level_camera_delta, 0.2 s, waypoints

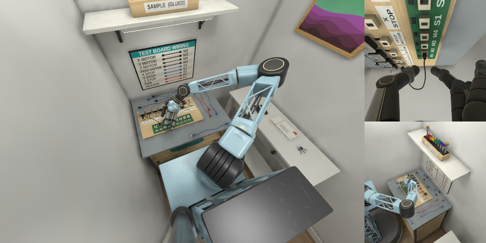R -142 774 531, -58 78 -25, 32 -7 -94, 27, tips 0 -26 175, 30 120 161, 0 24 178, -30 116 165. Base. Camera 900, 0 84 54, 100 0 0

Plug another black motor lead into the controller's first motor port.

R504494500500500500501t500500500i500504496m500501500r500505496 B500500500
